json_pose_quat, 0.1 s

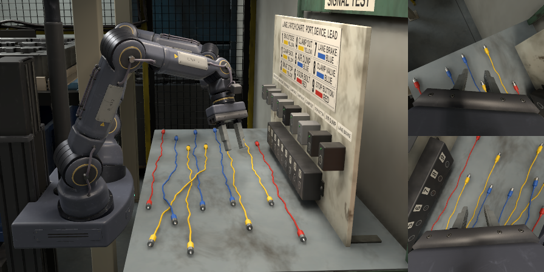R 496 -145 138, 22 -39 -89, -87 -49 1, 38. L 494 417 146, 22 39 -89, 87 -49 0, 38. Base. Camera 361 -1406 532, 4 96 -28, 100 -4 0
{"right": {"position": [0.496, -0.145, 0.138], "rotation": [0.119, 0.841, -0.489, 0.198], "gripper": 0.038}, "left": {"position": [0.494, 0.417, 0.146], "rotation": [0.117, -0.839, -0.492, -0.199], "gripper": 0.038}, "base": [0.000, 0.000, 0.000]}

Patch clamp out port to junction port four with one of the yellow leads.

{"right": {"position": [0.523, -0.167, 0.122], "rotation": [0.151, 0.796, -0.544, 0.218], "gripper": 0.034}, "left": {"position": [0.520, 0.430, 0.127], "rotation": [0.150, -0.793, -0.549, -0.219], "gripper": 0.035}}
